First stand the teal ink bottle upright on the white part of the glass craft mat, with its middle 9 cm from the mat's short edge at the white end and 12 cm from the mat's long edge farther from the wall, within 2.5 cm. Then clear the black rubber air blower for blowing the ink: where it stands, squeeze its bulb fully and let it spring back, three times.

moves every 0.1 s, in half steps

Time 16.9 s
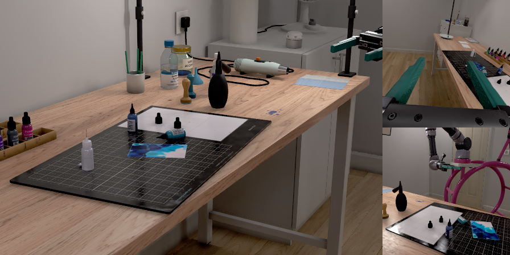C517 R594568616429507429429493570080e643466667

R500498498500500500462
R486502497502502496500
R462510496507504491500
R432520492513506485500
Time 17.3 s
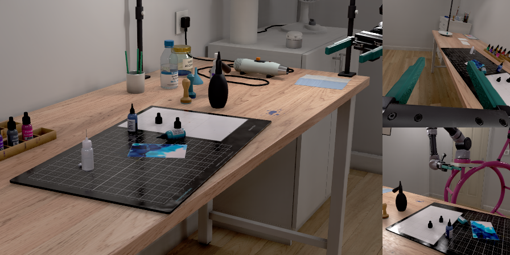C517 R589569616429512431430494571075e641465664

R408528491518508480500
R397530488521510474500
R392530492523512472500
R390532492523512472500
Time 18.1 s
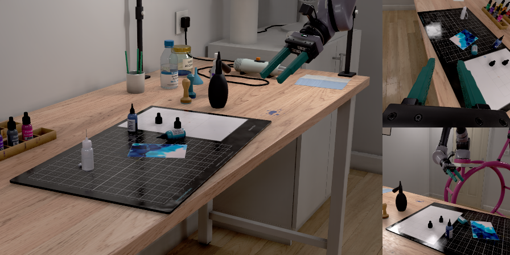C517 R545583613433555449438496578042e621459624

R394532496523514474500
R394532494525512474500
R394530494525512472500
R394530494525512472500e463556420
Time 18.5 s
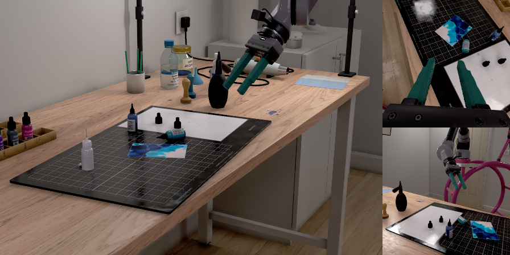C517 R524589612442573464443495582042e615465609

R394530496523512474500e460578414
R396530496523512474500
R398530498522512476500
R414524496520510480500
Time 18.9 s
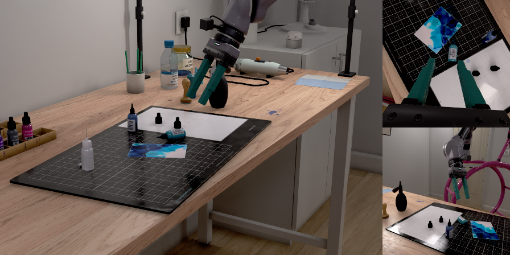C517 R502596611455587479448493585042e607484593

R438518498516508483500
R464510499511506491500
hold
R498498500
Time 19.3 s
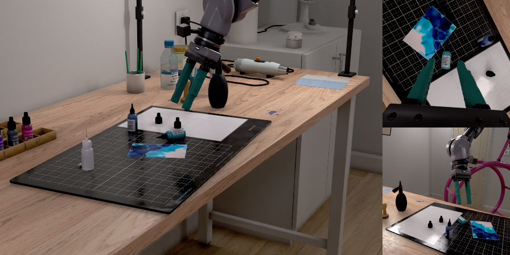C517 R496598610460590486450491586042e604499589

R502498500500500500500
R502498500
hold
hold
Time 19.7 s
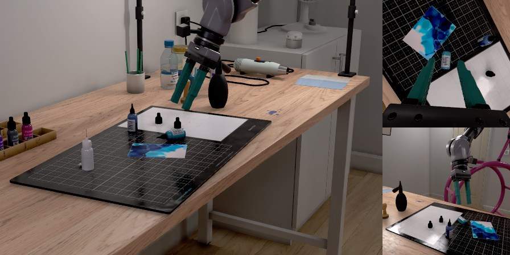C517 R495598610460590486450491586042e604499589

hold
hold
R504494498
hold
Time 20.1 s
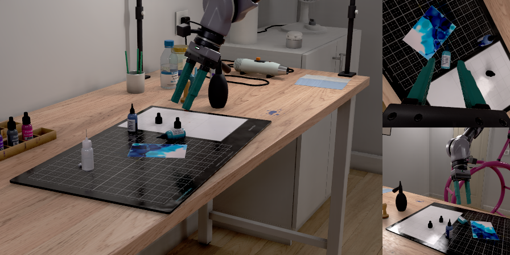C517 R496598610460590486450491586042e604499589

R504494498
hold
hold
R498516500
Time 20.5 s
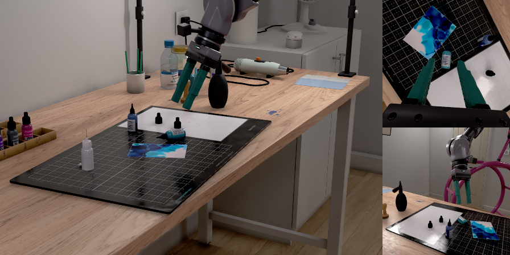C517 R496598610460590485450491586042e604498589

R494538501
R490558503
R488558503
R490554501
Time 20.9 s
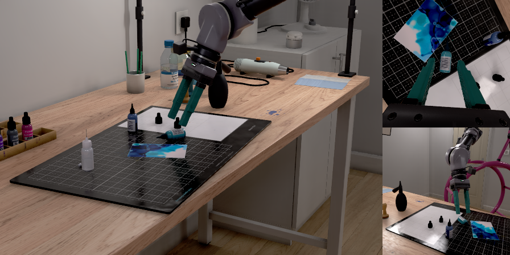C517 R493609611460591486450492586042e603509593

R492542499
R494532497
R496526498
R498516500
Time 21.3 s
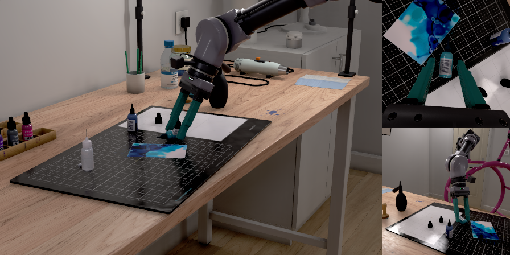C517 R492616611460590485450492586042e603518596

hold
R502498500
R502498498500500500495
hold
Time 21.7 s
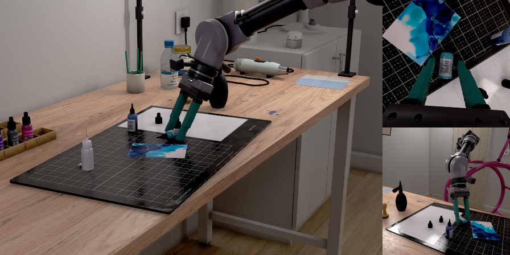C517 R492617611460590485450492586042e603520596

hold
hold
hold
R502496500500500500495
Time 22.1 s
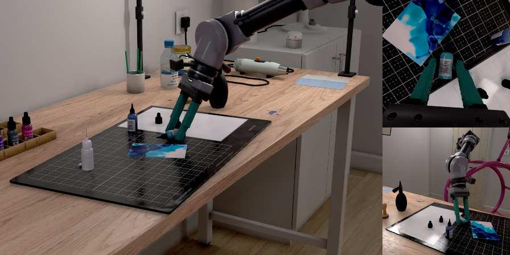C517 R492617611460590485450492586032e603520596

hold
R502496500500500500495
R502496498
R502496498500500502495
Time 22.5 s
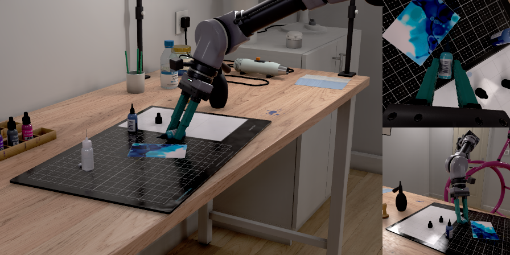C517 R492617611460590485450492586024e603520596

hold
R502496498500500500495
hold
hold
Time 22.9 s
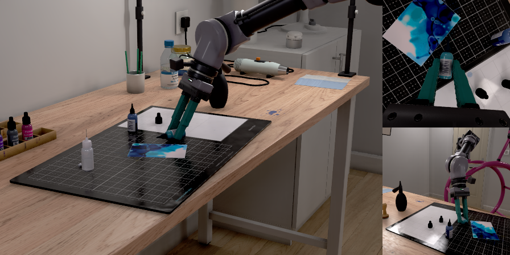C517 R492617610460590485450492586023e603520596

R502494500
R502476500
R502456500
R502446498
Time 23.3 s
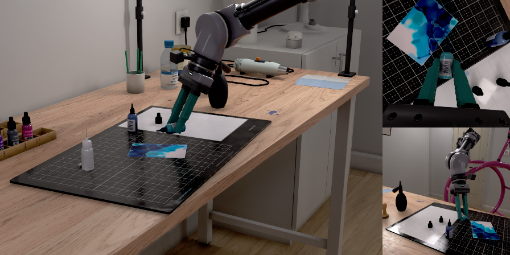C517 R492612611460590485450492586023e603516595

R502452498
R502470498
hold
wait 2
R502496500
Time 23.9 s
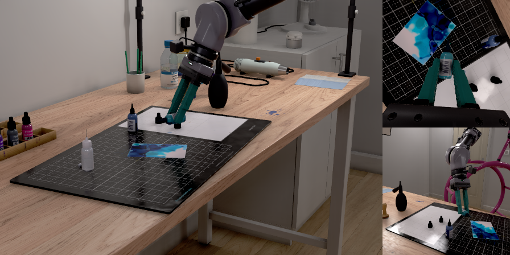C517 R492607611460590485450492586023e603511594

R506494503
R519490510500494500500e501478494
R538484520500486500500
R561484534498478498500
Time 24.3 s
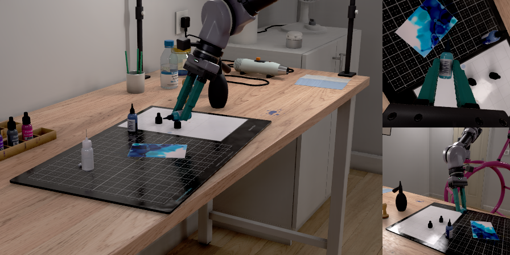C517 R497605614461590483444491583023e603506593

R578486543496472496500
R590492549495468493500
R594498551495468493500
R595502553497468494500
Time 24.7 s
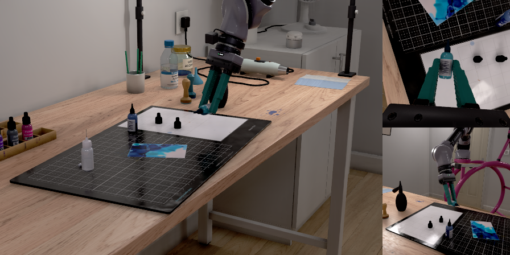C517 R512605622467591474430495571023e605493602

R593506553496468496500
R588518550496468496500e509486555
R578534545496472496500
R557540531498480496500
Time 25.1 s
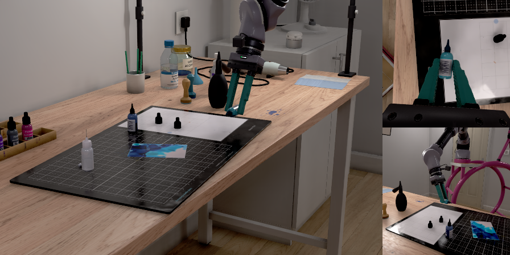C517 R531610633477591465415499553023e607488613

R536538519498488498500
R517532508
R510528505500498500516
R504514500
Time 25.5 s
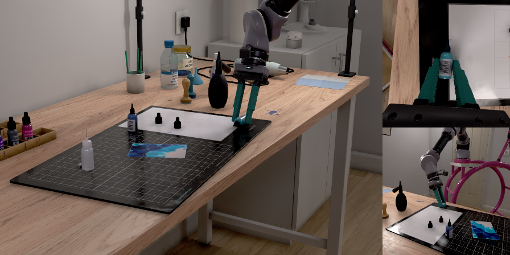C517 R534617635479591463413500550023e607493618

hold
hold
hold
R500498498506500497500
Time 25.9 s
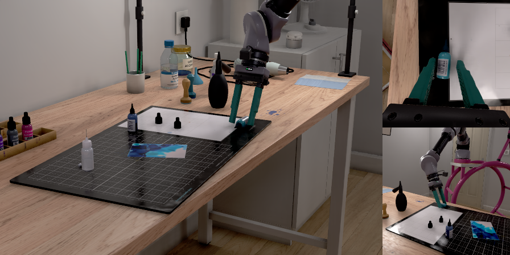C517 R534617635479591464413500550039e607493618

R500500498515500491500
R500500496523500486500
R502500500530500483500
R502500500532500483500
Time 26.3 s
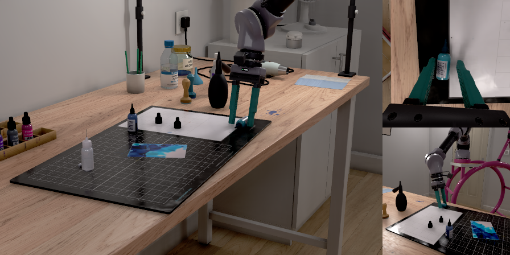C517 R534617635487596477413500550039e605495608

R504500500534500481500
R504500500534500481500
R502498500534500481500
R504498502534500481500
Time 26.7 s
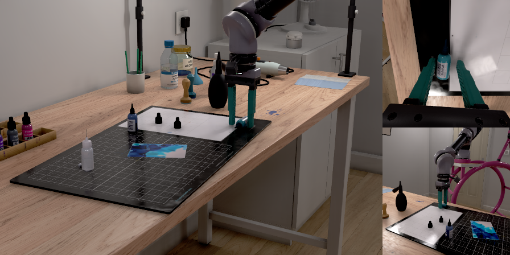C517 R534618636502600502413500550039e604501593

R502496500534500481500
R504496500534500481500
R502496502534500481500
R504496502534500481500
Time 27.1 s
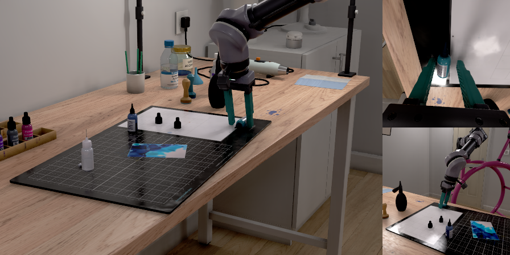C517 R534617636515595526413500550039e604512583

R502496500532500483500
R502496500525500486500
R502498500517498492500
R504498502509500495500
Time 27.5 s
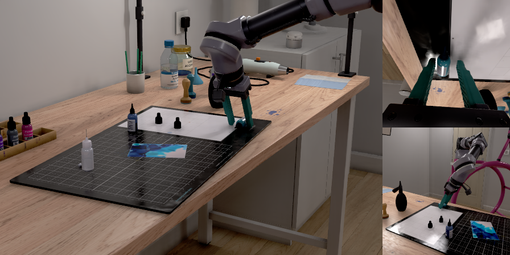C517 R534617636523589540413500550039e605523581

R502496498504500498500
hold
R502498498500500500495
hold
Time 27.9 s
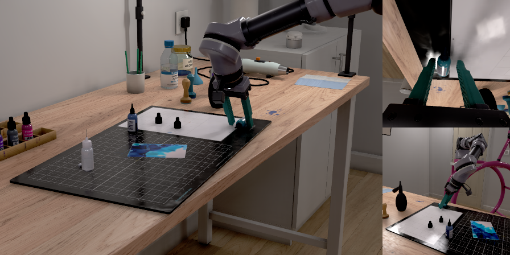C517 R534617636524588541413500550039e605524581

hold
hold
R502496498500500500495
hold
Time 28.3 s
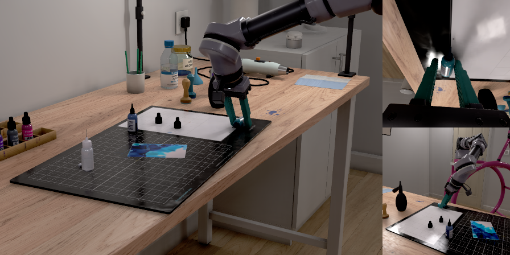C517 R535617636524588541413500550029e605524582

R502496500500500500495
R502498500
R502498500500500502495
hold
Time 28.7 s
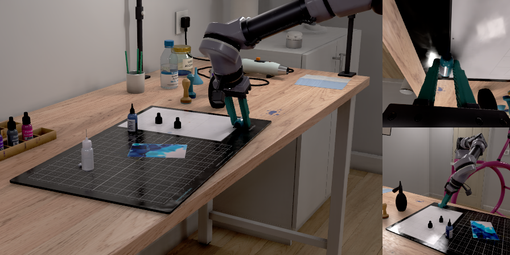C517 R535617636523588541413500550024e605524581

R502494498
R502476498
R502456498
R502446500
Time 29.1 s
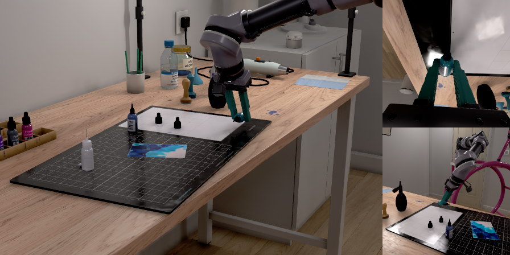C517 R535612636523588541413500550023e605520580

R502454500
R502470498
R502486498
hold
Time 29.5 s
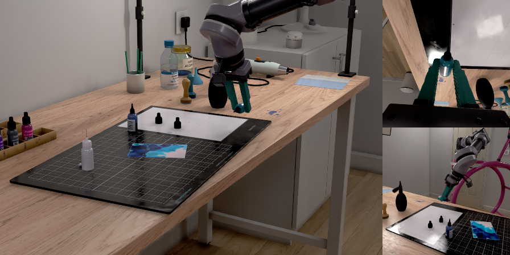C517 R535607636523588541413500550023e605515578

hold
R500494500495502506500
R496490502489504511500e500474498
R492486501480506518500e500456502
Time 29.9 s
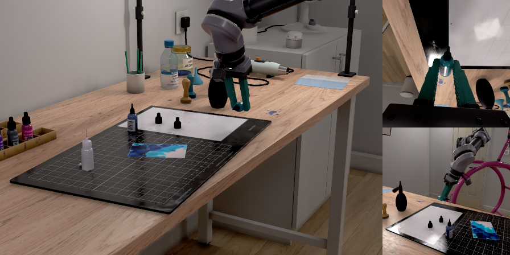C517 R534607636521590537414499551023e605513578

R490488501476508524500
R488488501473510528500
R488488503473510528500
R488490503473510528500
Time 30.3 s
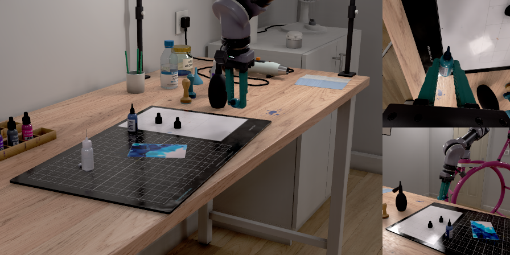C517 R531605637504598517419493558023e605501581

R490492503473510528500
R490494503474510526500
R487494505471510527500
R488496503471508527500
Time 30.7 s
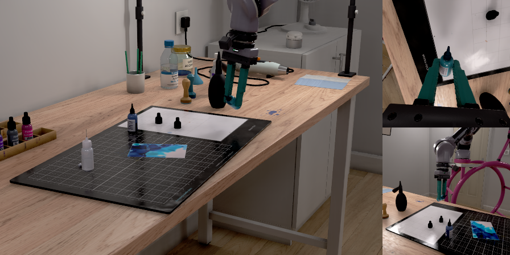C517 R528604638486599499425490565023e605491590

R488496503473508528500
R488496503473510528500
R488494503473510528500
R487494505473510528500
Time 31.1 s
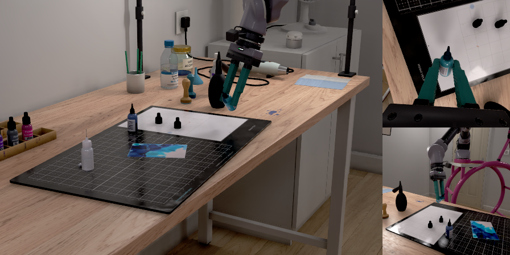C517 R526604638469594484431489571023e607483604

R487494505473510528500e513488576
R489496505472510525500
R488496503471508527500
R487496505473510528500
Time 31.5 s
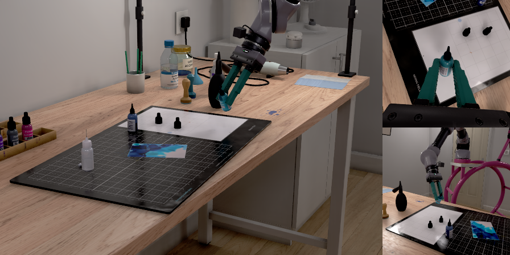C517 R522604639449580468438491578023e610482619

R487500505473510528500
R487504505471510527500
R489510507471510527500
R491516507474508526500
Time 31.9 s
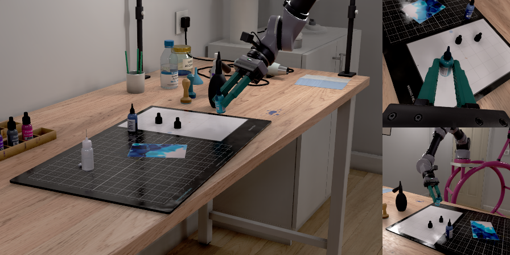C517 R520605640435564460445496583023e613487635

R491520505478508524500
R493522505482506520500
R496522504487504515500
R500520502493502507500
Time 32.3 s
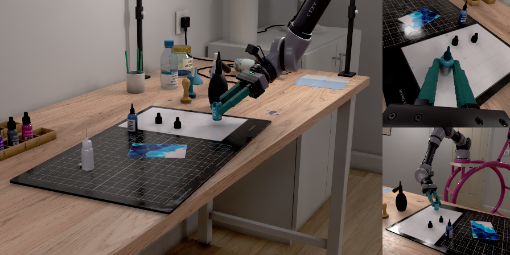C517 R518611642425548455449500586023e615498644

R500518500498502504526
R500510496
R502504498
hold
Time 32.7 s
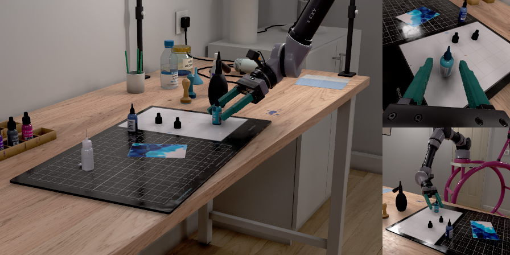C517 R518613642424547456450500586049e615502645

hold
hold
hold
hold
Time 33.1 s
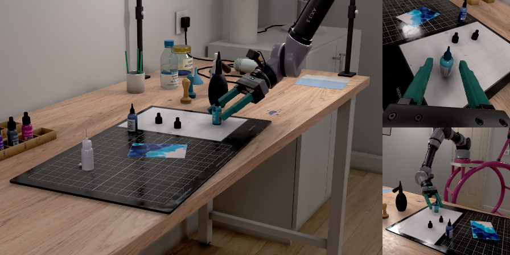C517 R518613642424547456450500586049e615502645

R500496498
hold
hold
R500498498
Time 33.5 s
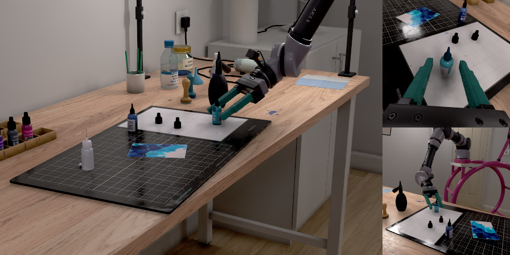C517 R518613642424547456450500586049e615502645

hold
R504494498
R516478505
R527458515500500500530
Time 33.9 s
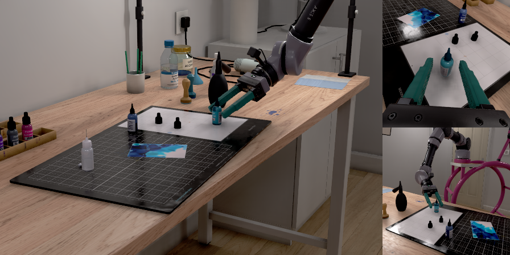C517 R519610642424547456450500586049e615500645

R534430519e515428507
R534408521e522410502
R529398531502498496500e524404496
R524402546505498490500
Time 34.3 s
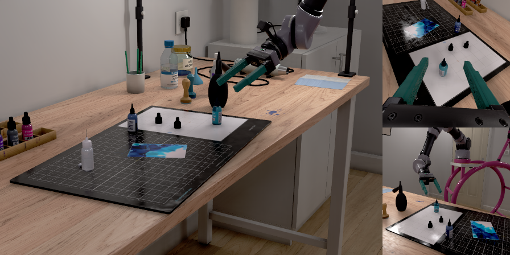C517 R525595647424548456450500586067e619484646

R516410562509498485500
R511420573512496481500
R508430585512496479500
R509442593514496477500
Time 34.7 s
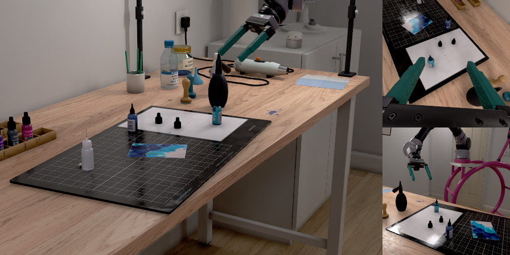C517 R528577664433562459448500585079e623471645

R511464601516496475500
R512486608519496474500
R512514608517496473500
R511530595514496475500e482578520
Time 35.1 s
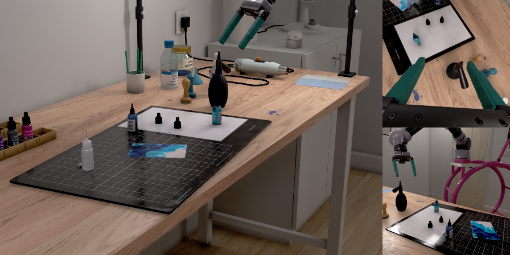C517 R529575683445575464445500584079e622476647

R509538575512498481500
R505530549509498487500
R504516524
R501504508
